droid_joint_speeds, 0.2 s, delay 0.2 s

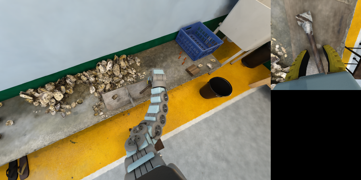R joints -3 9 29 14 50 -32 49, 558 -329 48, 0 0 -100, -96 -27 0, 46. Torso joints 9. Base. Camera 271 -23 903, 33 -15 -93, -41 -91 0

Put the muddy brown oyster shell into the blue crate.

[0.21, -0.02, 0.09, 0.21, 0.34, -0.17, 0.44, 0.51, 0.000, 0.000, 0.000, 0.00]
